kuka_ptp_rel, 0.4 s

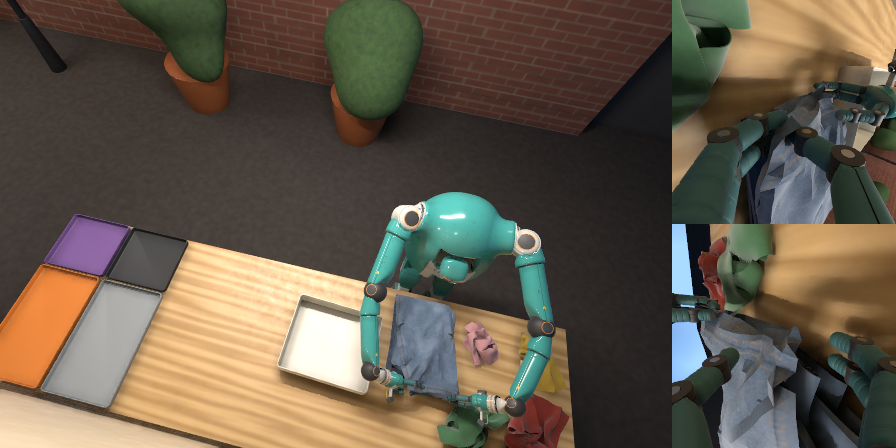R joints 69 27 -45 32 -66 72 -100, 611 -72 868, 2 80 -60, 17 -59 -79, 86, tips 0 -52 145, 12 51 146, -12 51 146. L joints 78 36 -71 41 -49 67 -85, 617 88 902, 2 -71 -71, -3 -71 71, 0, tips 0 8 146, 12 -5 146, -12 -8 147. Torso joints 486. Base. Camera 833 -421 2483, -48 -6 -87, -22 97 5

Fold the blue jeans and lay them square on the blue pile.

R: PTP_REL {A1 0.05, A2 -0.45, A3 -0.07, A4 -0.38, A5 -0.06, A6 -0.24, A7 -0.15}
R: GRIP(86.7)
